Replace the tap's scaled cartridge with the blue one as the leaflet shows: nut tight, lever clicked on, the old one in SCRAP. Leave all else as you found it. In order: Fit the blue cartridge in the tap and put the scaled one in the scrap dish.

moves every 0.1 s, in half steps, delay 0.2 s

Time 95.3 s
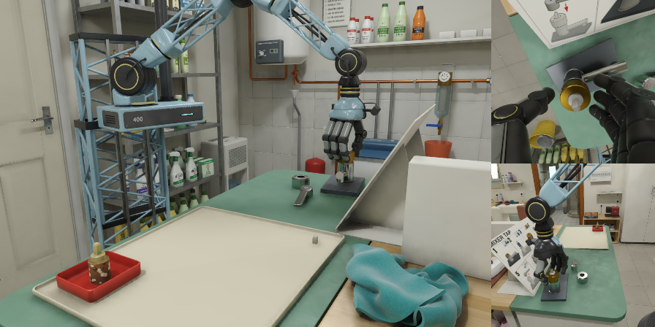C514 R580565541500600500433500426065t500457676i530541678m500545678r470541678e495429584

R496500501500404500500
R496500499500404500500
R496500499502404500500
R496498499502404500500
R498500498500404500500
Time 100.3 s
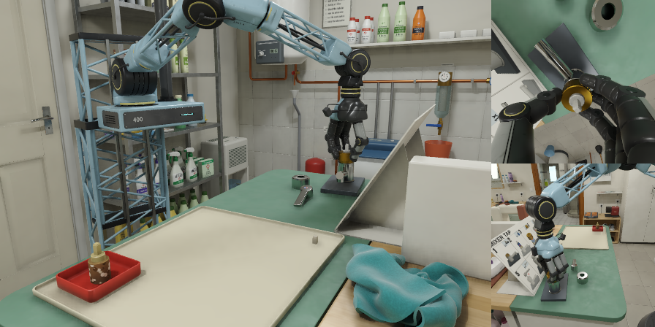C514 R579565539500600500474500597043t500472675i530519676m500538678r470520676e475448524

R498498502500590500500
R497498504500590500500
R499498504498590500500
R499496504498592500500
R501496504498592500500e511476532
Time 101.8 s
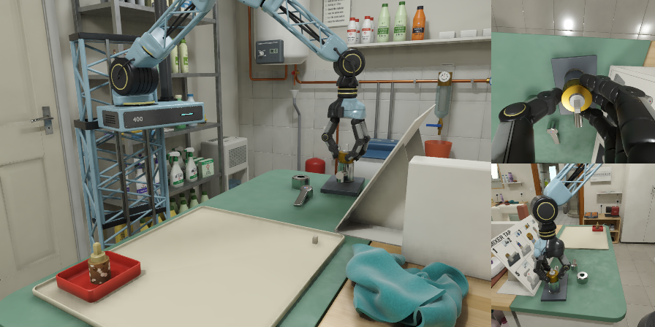C514 R578566541500600500573500432043t500472675i530518676m500538678r470520676e484430552

R505498497500596500500
R505500495500596500500
R503500494498596500500
R503498494498598500500
R503498492500600500500e514500535
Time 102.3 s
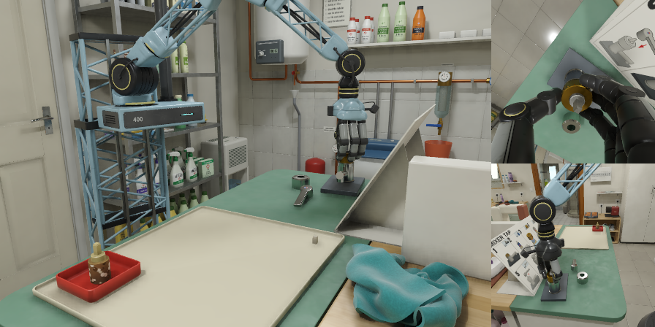C514 R579566542500600500493500400043t500472675i530518676m500538678r470520676e488428564

R501500492500600500500e513500531
R499498492500592500500
R499498494500574500500
R497498495500560500500
R497498495500554500500
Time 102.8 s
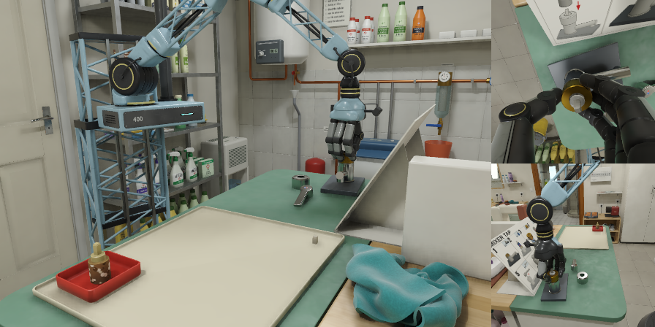C514 R580566541500600500419500442043t500472675i530518676m500538678r470520676e492428573

R497498495500552500500
R497500495500552500500
R497500495500554500500
R494498497500554500500
R494498497500554500500
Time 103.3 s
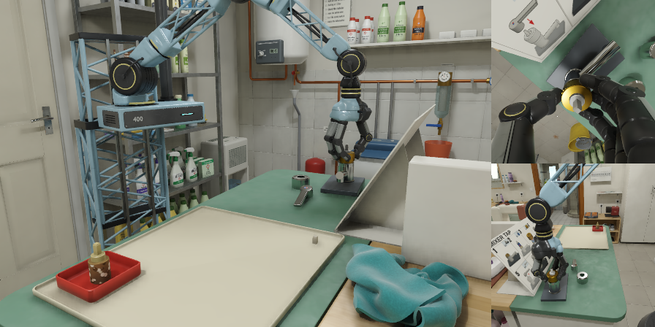C514 R580566541500600500401500489043t500472675i530518676m500538678r470520677e494429579

R494498497500554500500e513508541
R496498499500548500500e518510552
R496498499498532502500e513508541
R498498500500490500500e496498489
Re490494476
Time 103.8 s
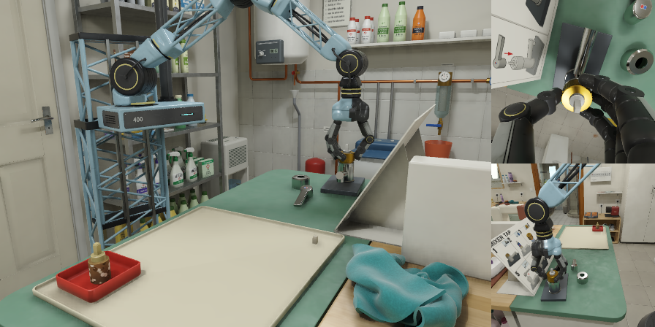C514 R580566540500600500406500533043t500472675i530516675m500539678r470521677e498431588

R498498500
hold
hold
Rt500516494i500498499m500485497r500496498
R500498502t500504499i500499500m500496500r500499500e502500511
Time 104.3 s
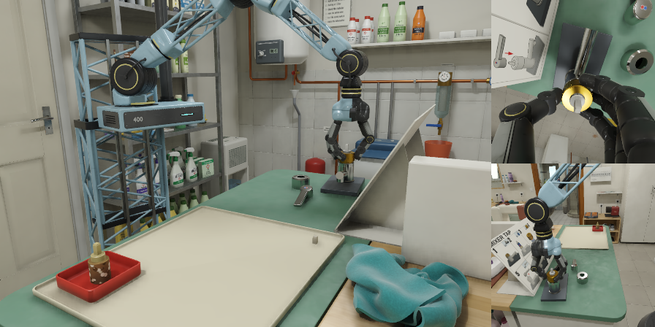C514 R580566540500600500404500527043t500472675i530518676m500539679r470520677e497430585

Rt500499500i500501500m500501500r500501500e502500512
hold
Rt500499500i500501500r500501500
Ri500502500m500501500r500502500
Rt500497500i500505500m500503500r500504500
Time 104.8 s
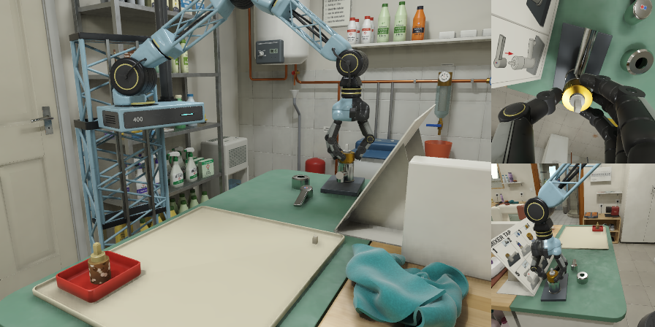C514 R580566540500600500404500526048t500470676i530519676m500541679r470521677e497431587

R500496500t500491500i500514501m500507500r500513501
R498484500t500488500i500521502m500509500r500520501e498494512
R498470500t500487500i500525501m500510499r500520500e493488515
R500460502t500488500i500517501m500510499r500515500
R496458499t500488500i500511500m500511499r500511500
R483464507500492500500t500488500i500509500m500511500r500509500
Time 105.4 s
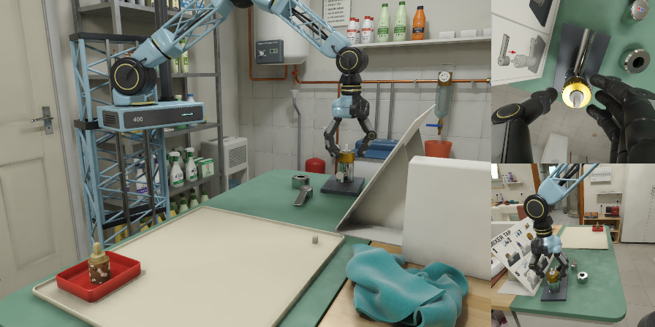C514 R580561540501600500403500526070t500458676i530542678m500551678r470542678e496428589

R464474518500484500500i500506500m500507500
R443490527500472500500m500502500r500504500
R426508530500460500500m500499500
R417528521500450502500m500498500
R418544506500444502500m500497500
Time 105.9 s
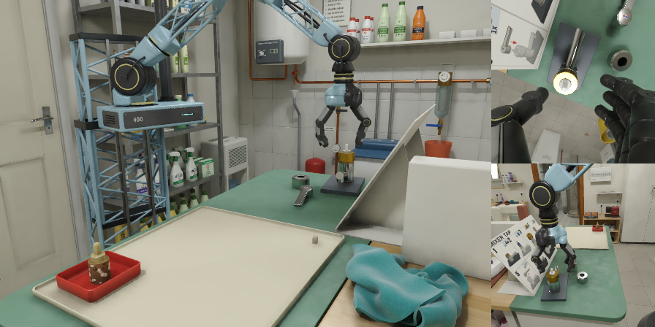C514 R571555545501600500401501510094t500445676i530553678m500562678r470553678e487417590

R421552485500442500500m500497500
R426554471502444500500m500497500
R433552462502452502500m500497500
R446550460500462500500m500497500
R462542473500476500500m500497500
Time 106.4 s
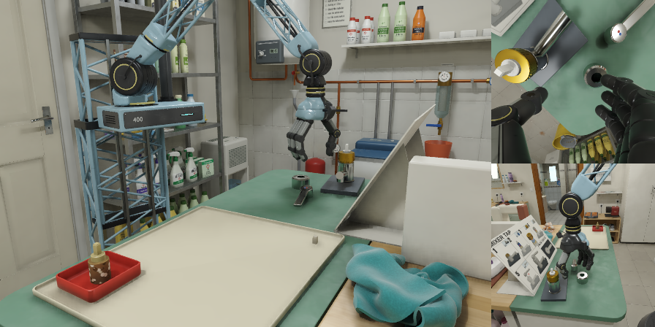C514 R550567542501600500408501460091t500445676i530553678m500559678r470553678e481414580

R476532484500486500500m500497500
R491516492m500497500
hold
R500498502500500500500
hold
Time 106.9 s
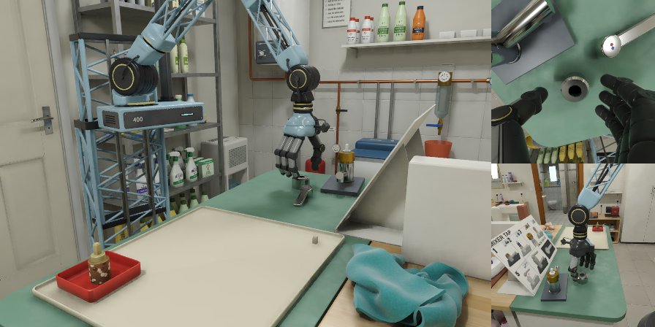C514 R543576537501600500417501445087t500445676i530553678m500555678r470553678e481416574

R500504500t500502500i500498500m500498500r500498500
R498524502t500505500i500494500m500495500r500494500
R497542506500500502500t500509500i500491500m500492500r500491500
R497544506t500511500i500489500m500490500r500489500
R500532502t500512500i500489500m500489500r500489500
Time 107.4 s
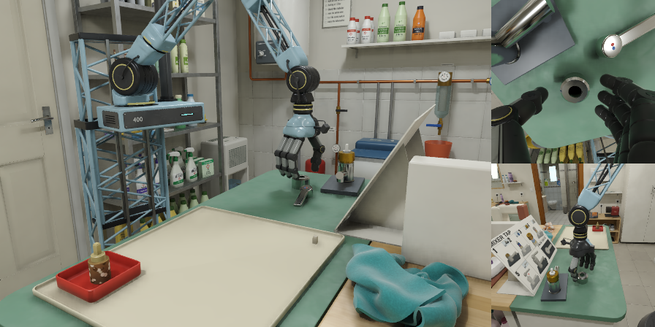C514 R543579538500600500417501445081t500447676i530550678m500551678r470550678e483419573

R498514500t500512500i500489500m500488500r500489500
R498504500t500512500i500489500m500488500r500489500
Rt500503500i500499500m500499500r500499500
Rt500511497i500496499m500495499r500496499
Rt500521494i500493498m500488497r500492498
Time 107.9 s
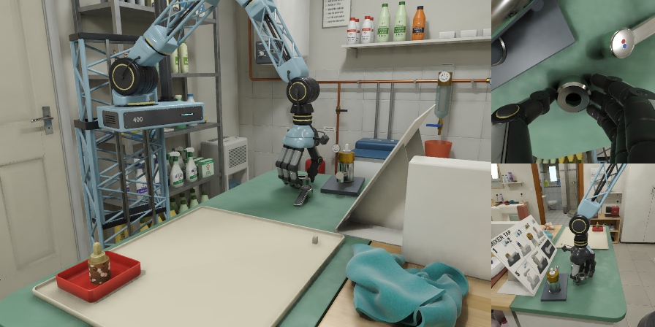C514 R542585538500600500417500445053t500461676i530533678m500538679r470534678e486421572

Rt500525492i500489497m500484496r500488497
Rt500521493m500482496
Rt500523492i500489497m500473494r500491498
Rt500522493i500489498
hold
R500498500t500523493i500491498r500493499
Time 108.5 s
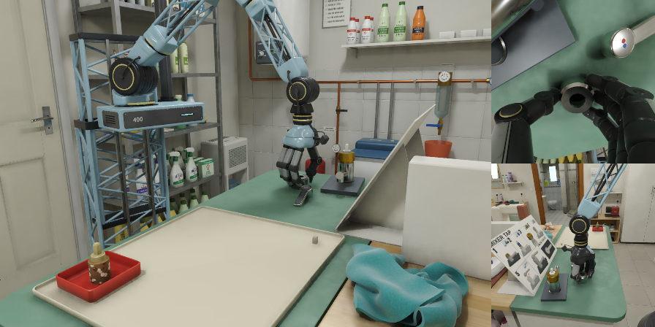C514 R542585538500600500417500445051t500468674i530528676m500542678r470526676e486421572

R500484500
R500466500498498500500
R500440502498486500500e468464507
R506422503500472502500
R526412502499456504500
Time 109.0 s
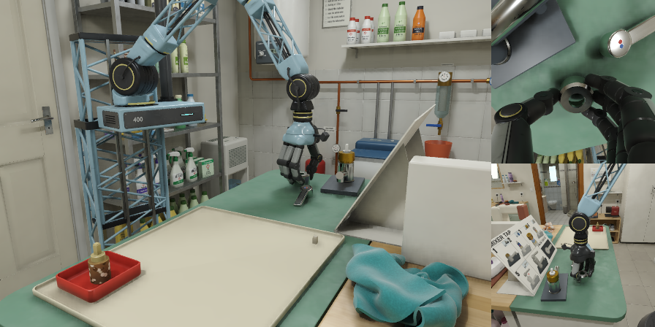C514 R542580538500600500418500443051t500467675i530527676m500541678r470526677e482417574

R548416504499444504500t500522493i500492498m500475494r500495498
R570426506499434504500
R580438505499430504500
R588446509497432504500
R591450511498434502500
